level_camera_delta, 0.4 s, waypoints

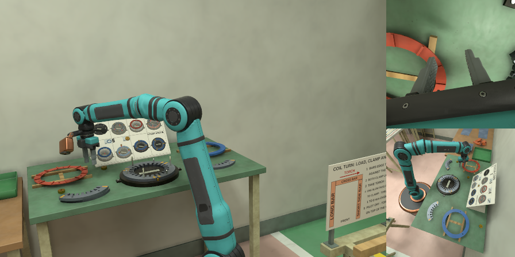R -510 547 1659, 1 100 0, 78 -1 -63, 46. Base. Camera 641, -1 24 97, 100 5 0

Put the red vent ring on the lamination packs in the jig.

R444523515500454500500 B500500500
